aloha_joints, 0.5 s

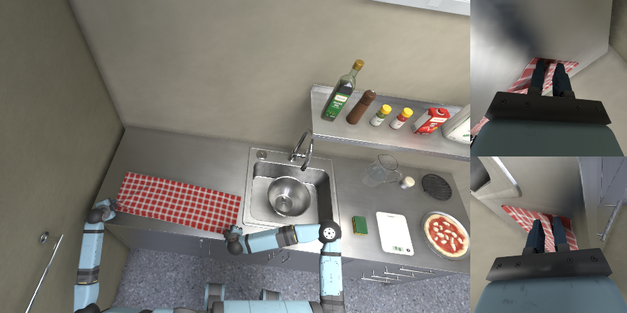R joints 112 -3 -107 108 -114 76 -138, 477 134 937, 64 9 -76, -75 27 -60, 18. L joints -16 72 34 93 78 -68 -69, 522 760 937, 65 1 -76, 67 48 57, 19. Torso joints 153. Camera 91 201 2255, 53 -2 -85, 11 -99 9
[-0.278, 1.264, 0.598, 1.617, 1.357, -1.181, -1.203, 0.20, 1.960, -0.054, -1.873, 1.887, -1.994, 1.330, -2.406, 0.20, 0.153]

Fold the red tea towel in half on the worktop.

[-0.332, 1.158, 0.758, 1.698, 1.309, -1.246, -1.130, 0.20, 1.975, -0.085, -1.855, 1.963, -2.021, 1.422, -2.199, 0.20, 0.155]
